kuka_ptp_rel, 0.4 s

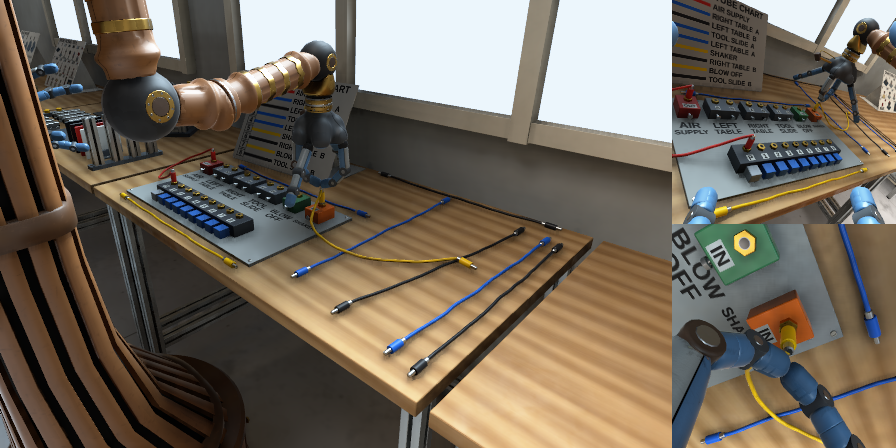R joints -45 -9 38 106 5 -99 77, 483 -230 92, 0 0 -100, 36 -93 0, 0, tips 0 -8 163, 145 0 158, 0 10 163, -146 0 157. L joints 13 -56 33 98 126 -90 34, 122 297 244, 84 -55 2, -19 -26 95, 195, tips 0 110 179, 110 0 179, 0 -109 179, -109 0 179. Torso joints 622. Camera -220 -1006 505, 63 64 -44, 72 -70 0

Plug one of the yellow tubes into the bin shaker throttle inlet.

R: PTP_REL {A1 0.06, A2 0.91, A3 0.23, A4 -0.52, A5 -0.54, A6 -0.23, A7 -0.41}
R: SET_thumb({thumb_x 0.0, thumb_y 2.1, thumb_z -2.3})
R: SET_index({index_x -8.4, index_y 0.0, index_z 7.3})
R: SET_middle({middle_x 0.0, middle_y -3.4, middle_z -3.0})
R: SET_ring({ring_x 6.9, ring_y 0.0, ring_z 5.9})
